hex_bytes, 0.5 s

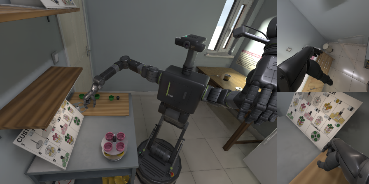R -324 696 770, 14 96 -25, -87 0 -48, 21, tips 15 22 124, 15 72 125, 6 43 74, -10 41 66, -22 39 59. L 317 203 275, 0 100 -1, 56 0 83, 96, tips 15 12 123, 21 -106 124, 4 -106 125, -13 -107 122, -28 -104 102. Base. Camera 783, 5 56 83, 100 -9 0

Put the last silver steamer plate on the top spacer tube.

3AAB6F70A83480A76EC87800800800800800800800800800800800800800800800800800800800800800000800800800800800800800800800800800800800800800800800800
